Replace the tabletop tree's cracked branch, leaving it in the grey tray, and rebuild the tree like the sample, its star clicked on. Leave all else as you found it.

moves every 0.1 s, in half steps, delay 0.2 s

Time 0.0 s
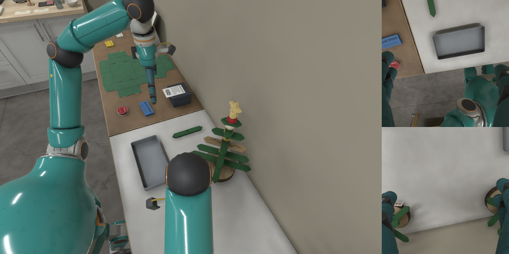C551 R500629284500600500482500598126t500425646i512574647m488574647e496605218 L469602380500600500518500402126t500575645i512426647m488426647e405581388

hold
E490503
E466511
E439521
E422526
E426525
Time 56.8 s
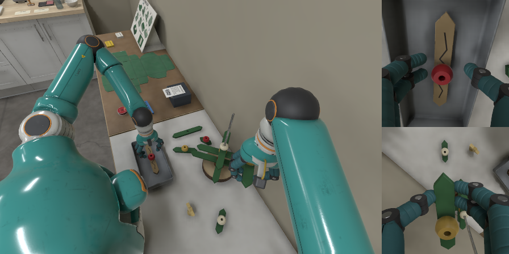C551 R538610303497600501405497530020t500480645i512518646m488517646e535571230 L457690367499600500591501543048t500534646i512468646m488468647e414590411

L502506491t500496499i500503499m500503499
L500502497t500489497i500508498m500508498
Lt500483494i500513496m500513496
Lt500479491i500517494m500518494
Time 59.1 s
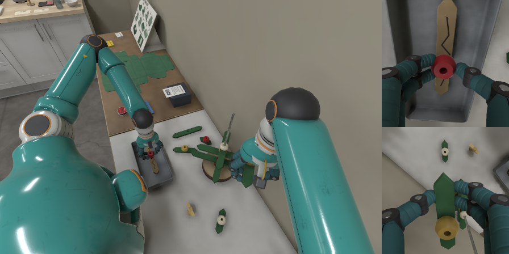C551 R538610303497600501405497530020t500480645i512518646m488517646e535571230 L459687364499600500591501542023t500521645i512481646m488480647e416589410

L528482529500468500500e495484496
L536478538500460500500
L543480546500452500500
L550480552500448500500
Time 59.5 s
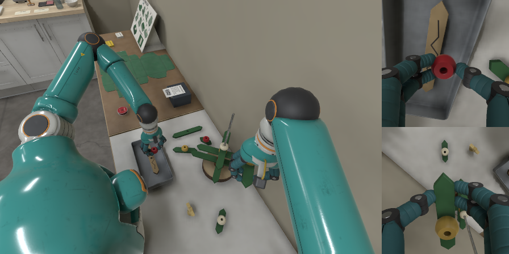C551 R538611303497600501405497530020t500480645i512518646m488517646e535571230 L464684368499600499581501559024t500521645i512480647m488480646e415587410

L555488556500444500500
L558496559500442500500
L558504559500442500500t500490497i500508498e529504495
L559508557501442498500
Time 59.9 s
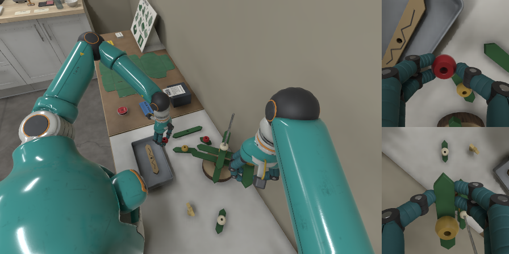C551 R538610303497600501405497530020t500480645i512518646m488517646e535571230 L475680380499600499551502586024t500521645i512479647m488480646e416587410

L561508558501440498500
L559510557500440500500t500489496i500509497
L555510556500444500500
L552508554501448498500t500488496m500509497
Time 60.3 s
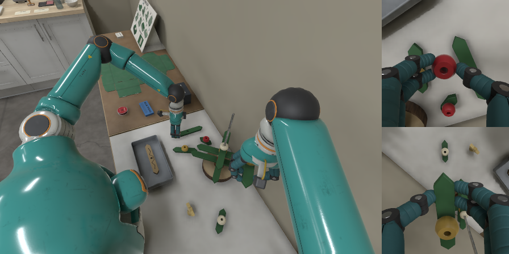C551 R538610303497600501405497530020t500480645i512518646m488517646e535571230 L489682393500600498507502600024t500521645i512479647m488481646e423589409

L548510548501452498500m500510497
L542512541501460498500t500487496i500510497
L526522525501476498500
L511530511501488498500
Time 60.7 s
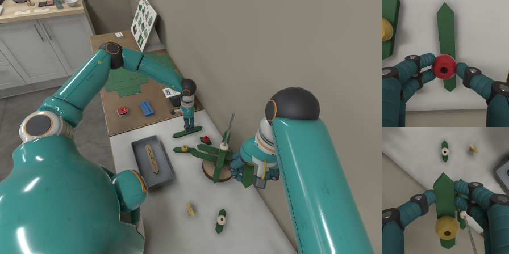C551 R538610303497600501405497530020t500480645i512518646m488517646e535571230 L500684404500600498469502595024t500521645i512479647m488481646e431593407

L503520505
L500506503
Lt500488496i500509497m500509497
hold
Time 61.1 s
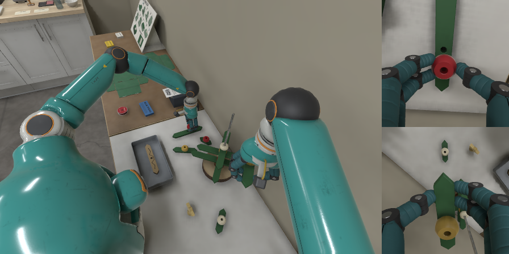C551 R538610303497600501405497530020t500480645i512518646m488517646e535571230 L503689407501600498460502592024t500521645i512479647m488481646e435597406

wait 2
L492508494t500489496
L484516488
L485518490
L492514497
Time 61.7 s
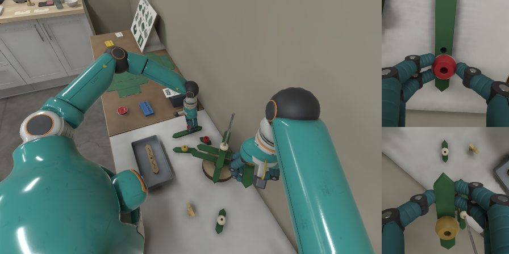C551 R538610303497600501405497530020t500480645i512518646m488517646e535571230 L502689406501600499461502592024t500521645i512479647m488481646e434597406

L497510498499500502500
hold
hold
hold
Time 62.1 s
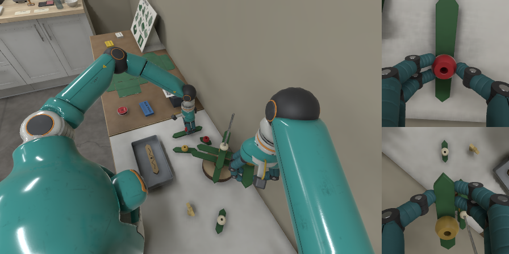C551 R538610303497600501405497530020t500480645i512518646m488517646e535571230 L500693405501600498460502592024t500521645i512479646m488481646e434598407

hold
L500504500
L502506501t500491497i500507498m500507498
Lt500497499i500502499m500502499
Lt500501500i500499500m500499500
Lt500502500i500498500m500498500
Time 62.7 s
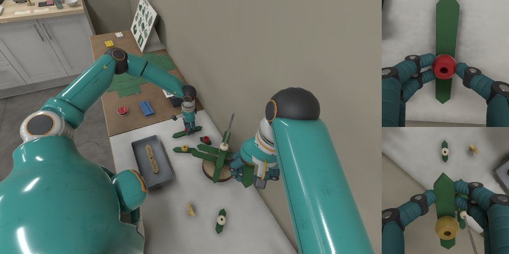C551 R538610303497600501405497530020t500480645i512518646m488517646e535571230 L500693405500600498460502592024t500521645i512479646m488481646e434599407

Lt500503500i500497500m500497500
Lt500504500i500496500m500496500
Lt500512500i500488500m500488500
Li500490500
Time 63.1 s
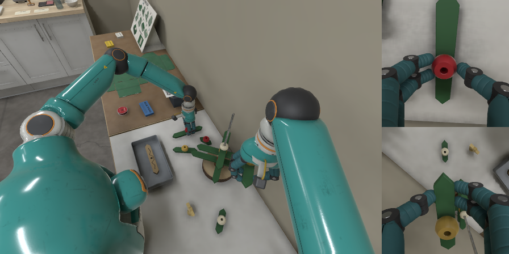C551 R538610303497600501405497530020t500480645i512518646m488517646e535571230 L500693405501600498461502592029t500523645i512477647m488478646e434599407

Lt500508500
hold
hold
hold
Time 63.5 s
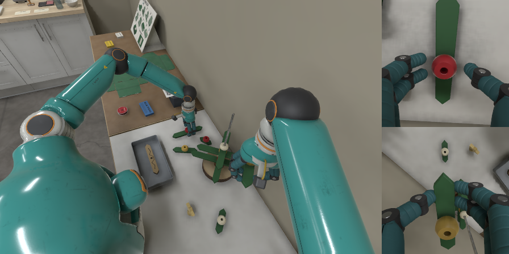C551 R538610303497600501405497530020t500480645i512518646m488517646e535571230 L500693405501600498461502592050t500534646i512467647m488468647e434599407

L492488497t500497500i500503500m500503500
L483476492t500494499i500504499m500504499
L464476484t500497500i500503500m500502500e469468506
L450484476498500499500t500493498i500505499m500505499
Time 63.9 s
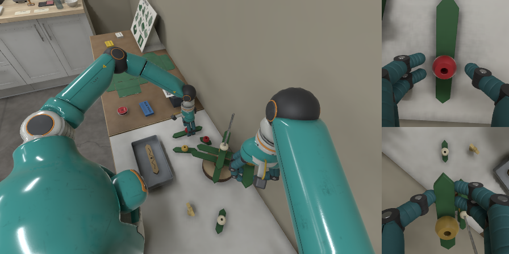C551 R538610303497600501405497530020t500480645i512518646m488517646e535571230 L499692405501600498461502592049t500534646i512467647m488467646e433598407

L450490476t500501500i500500501m500500501
L459492481497500500500
L477496487
Lm500499500
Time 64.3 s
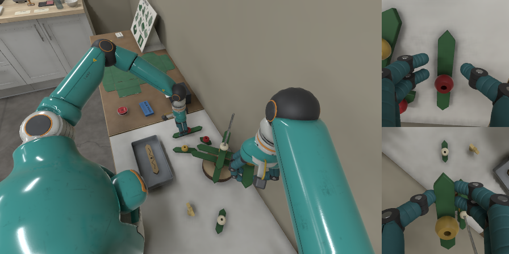C551 R538610303497600501405497530020t500480645i512518646m488517646e535571230 L489688400501600498461503592042t500529645i512470646m488470646e425592409

L500500500
hold
L500502500t500497501i500504500m500504500
L500518500t500496500i500505499m500504500
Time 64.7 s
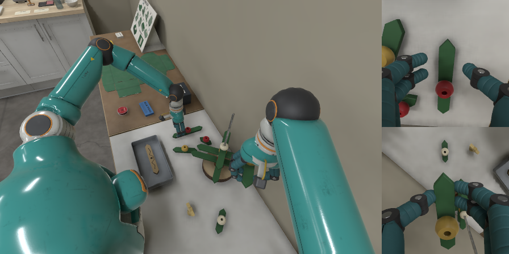C551 R538610303497600501405497530020t500480645i512518646m488517646e535571230 L487688399501600497461503592045t500532645i512469647m488469647e423591410

L499536502t500498500i500504499m500503500
L500538503t500494499i500506499m500505499
L500528503t500499500i500501500m500501500
L500514500i500499500
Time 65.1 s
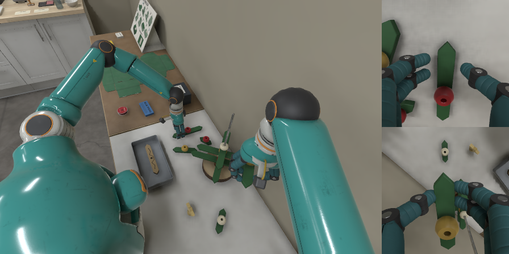C551 R538610303497600501405497530020t500480645i512518646m488517646e535571230 L487693399501600497461503592039t500529645i512473646m488472647e424593410

hold
hold
Lt500501500
L500502500t500496500i500504500m500504500
L500508500m500505500
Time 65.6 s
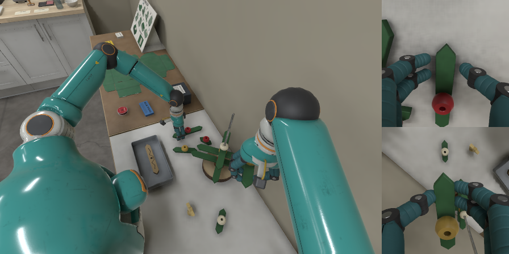C551 R538610303497600501405497530020t500480645i512518646m488517646e535571230 L487696399501600497461503592037t500527645i512473646m488474647e425596410

L500512500t500496500i500504500m500505500
L500510500t500496500i500504500m500505500
Lt500496500i500504500m500505500
Li500504500m500505500
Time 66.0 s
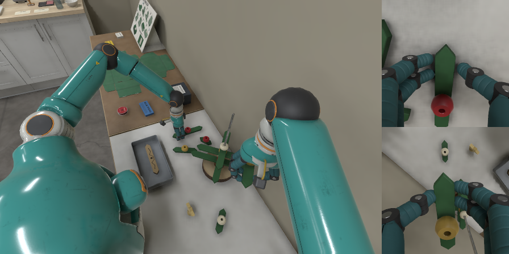C551 R538610303497600501405497530020t500480645i512518646m488517646e535571230 L487697399501600497460503592029t500524645i512477646m488478647e425596410

Lt500496500i500504500m500505500
Lt500501501i500504501m500500499
Li500504500
Li500505500
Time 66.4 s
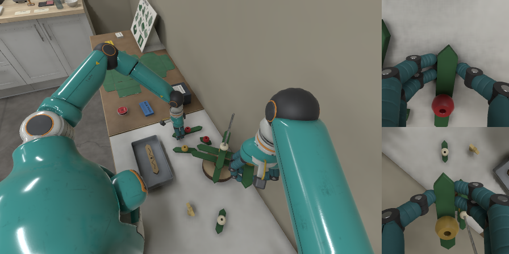C551 R538611303497600501405497530020t500480645i512518646m488517646e535571230 L487697400501600498460502592024t500523645i512481646m488482647e425596410

Li500501499
Lt500492498i500506498m500506499
Lt500483494i500512495m500512496
Lt500478492i500516494m500516495
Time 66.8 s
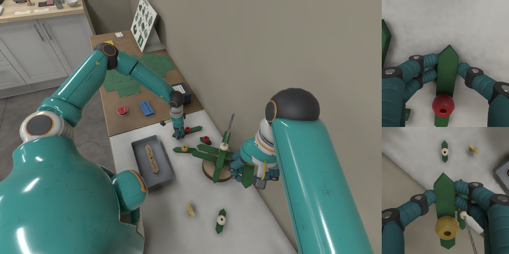C551 R538611303497600501405497530020t500480645i512518646m488517646e535571230 L487697399501600498460502592024t500524645i512483647m488481646e425596410

Lt500479492m500514495
hold
R500500500 L500504497
L500492497
L500476497
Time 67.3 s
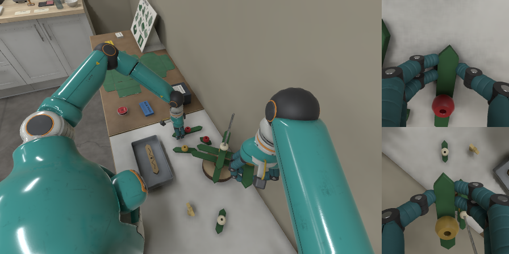C551 R538610303497600501405497530020t500480645i512518646m488517646e535571230 L487697400501600498461502592020t500522644i512485646m488484646e425596410

L502466501
L500468500
L500482500
hold
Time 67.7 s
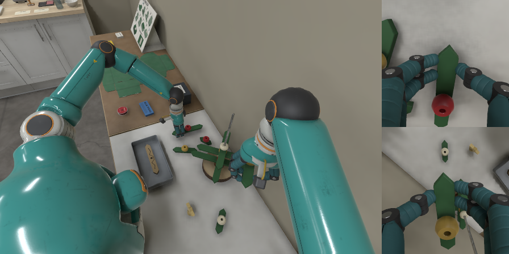C551 R537610303497600501405497530020t500480645i512518646m488517646e535571230 L487692400501600497461503592020t500521644i512484646m488483646e424594410

hold
L500500500
L501496498
L509482492500504500500
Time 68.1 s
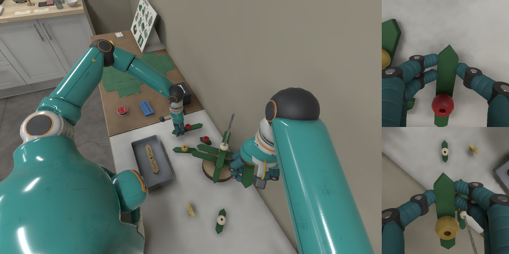C551 R538610303497600501405497530020t500480645i512518646m488517646e535571230 L487690400501600497461503592020t500521644i512484646m488483646e423593410

L517464485500508500500
L523446477500512500500e509470489
L525434474500514500500
L527428473500514500500
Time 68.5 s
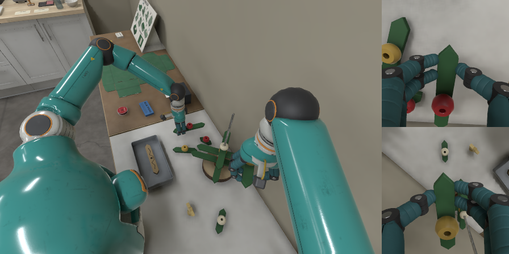C551 R538610303497600501405497530020t500480645i512518646m488517646e535571230 L489684397501600497464503593020t500521644i512484646m488483646e423591409

L527428473500514500500
L525428474500514500500
L524428476500516500500m500515494
L523428477500516500500
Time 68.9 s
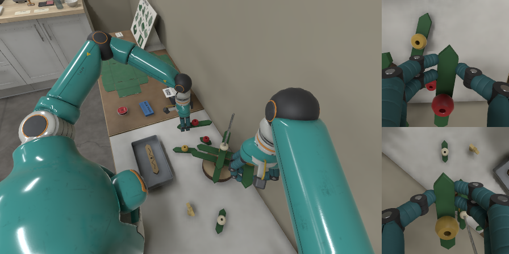C551 R538610303497600501405497530020t500480645i512518646m488517646e535571230 L495668391501600497475503597020t500521644i512484646m488483646e426584406

L522428479500514500500
L523430480500514500500
L524430483500514500500e513470480
L522428482498514499500
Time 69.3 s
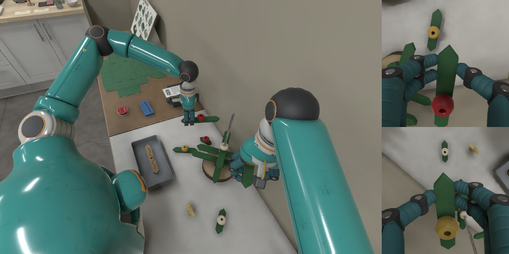C551 R538610303497600501405497530020t500480645i512518646m488517646e535571230 L500652386501600497486503599020t500521644i512484646m488483646e428578403

L522428479500514500500
L520430480501514498500
L520428480501514498500
L522426479500514500500
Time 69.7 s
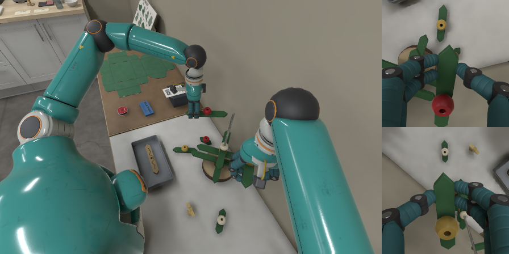C551 R538610303497600501405497530020t500480645i512518646m488517646e535571230 L505636382501600497497503600020t500521644i512484646m488483646e431572399

L523428477500514500500
L523428477500514500500
L523428475500514500500
L524428466500516500500
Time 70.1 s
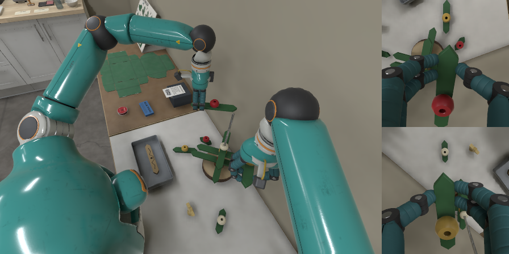C551 R538610303497600501405497530020t500480645i512518646m488517646e535571230 L510620377501600497508503600020t500521644i512484646m488483646e435567394

L527432455500516500500
L532448444500516497500
L534472438500514497500
L534496450500510500500
